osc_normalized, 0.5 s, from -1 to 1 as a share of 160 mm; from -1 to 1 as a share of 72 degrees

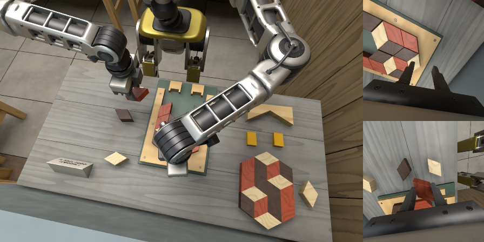R 351 -42 104, 0 -1 -100, -100 -2 0, 37. L 539 141 92, 0 0 -100, 98 21 0, 44. Base. Camera 621 176 641, -34 -8 -94, -17 98 -2

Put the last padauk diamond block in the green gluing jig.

[0.015, 0.782, -0.012, -0.003, 0.001, 0.303, 1.00, 0.000, 0.000, 0.000, 0.000, 0.000, 0.000, 0.19, 0.000, 0.000, 0.000]
